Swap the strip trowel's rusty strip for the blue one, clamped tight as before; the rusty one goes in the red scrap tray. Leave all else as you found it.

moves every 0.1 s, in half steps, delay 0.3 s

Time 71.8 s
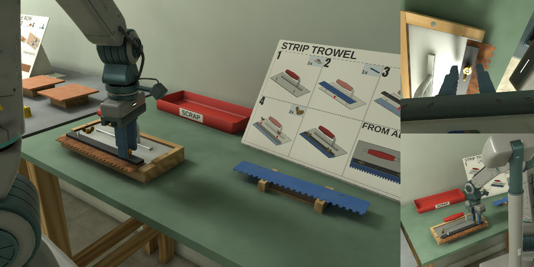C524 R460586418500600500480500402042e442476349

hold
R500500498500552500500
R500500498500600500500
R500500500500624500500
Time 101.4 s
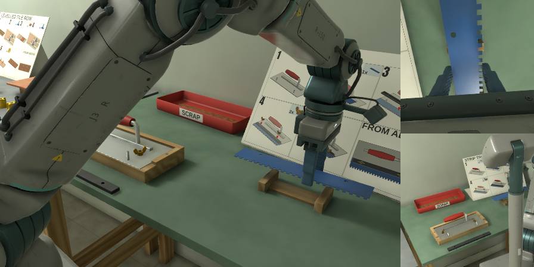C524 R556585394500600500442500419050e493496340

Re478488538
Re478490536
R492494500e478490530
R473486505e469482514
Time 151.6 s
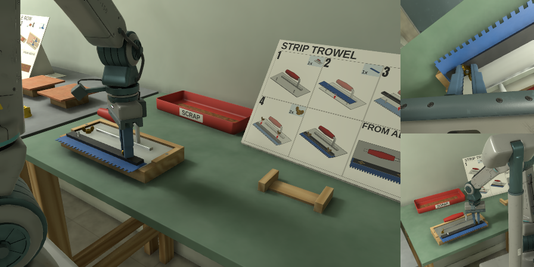C524 R459587418499600500468500595012e441476350

R504500501500578500500
R502500500500578498500
R502500500500578498500
R502500498500578500500
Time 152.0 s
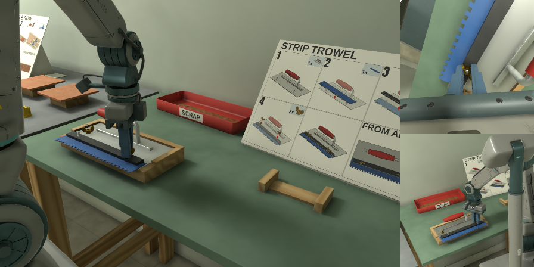C524 R459587418499600500522500598012e441476350

R502500498500578500500
R502498498500576500500
R502498500500576500500
R502498500500576500500
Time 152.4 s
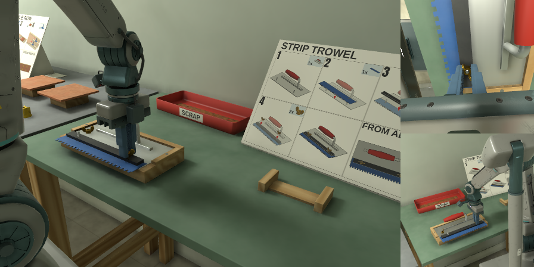C524 R460587418500600500570500572012e440476350

R502498498498578500500
R500498498498578500500
R500498498500572500500
R500498498500546500500
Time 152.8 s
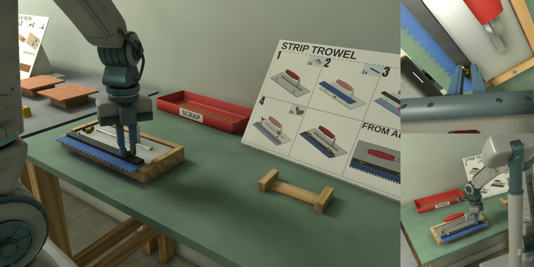C524 R460587418500600500597500526012e440476350

R500498500500520500500
hold
hold
hold
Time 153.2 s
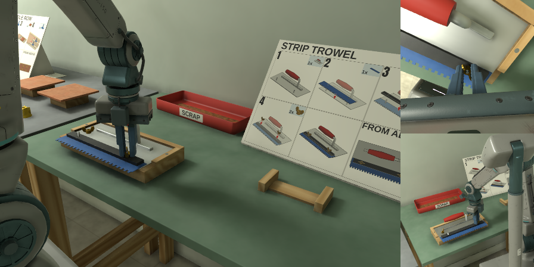C524 R460587418500600500600500492012e440476350

hold
R500498500500500500530
hold
hold
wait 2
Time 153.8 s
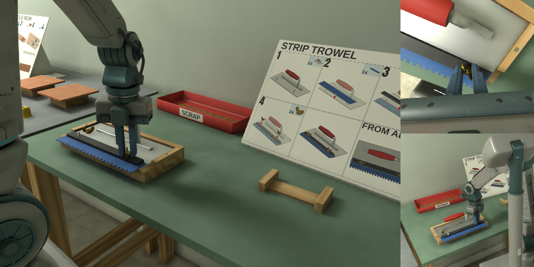C524 R460586418500600500600500492042e440476350

hold
R500502500
R500502500500494500500
R500500500500454500500
R500500500500408500500
R500500500500384500500
R500500500500380500500
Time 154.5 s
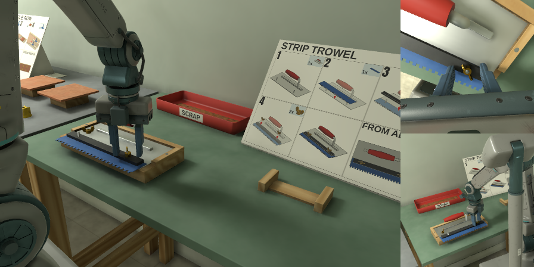C524 R460587418500600500600500496042e440476350

R500500500500380500500
R500500500500378500500
R500500500500378500500
R502500500500378500500
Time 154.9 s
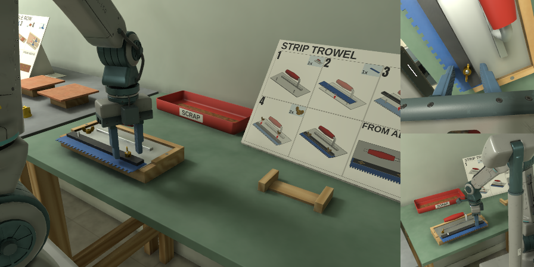C524 R460587418500600500572500569042e440476350

R502498500500380500500
R500498500500380500500
R498498500500378500500e509500498
R500500500500378500500
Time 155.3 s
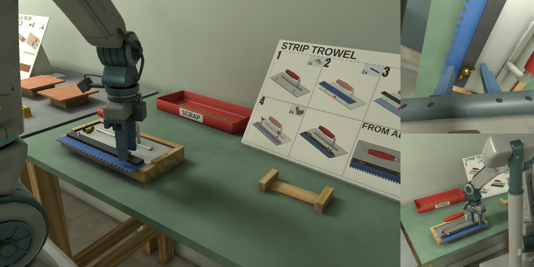C524 R460587418500600500494500600042e440476350

R502500498500380500500
R500500500500392500465
R500500500500456500500
R500502500500528500500
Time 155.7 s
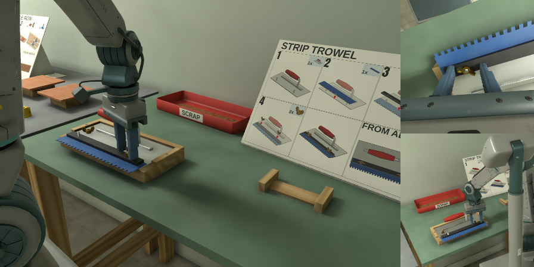C524 R460586418500600500421500561042e441476350

R500502500500570500500
R500500500500486500500
hold
hold
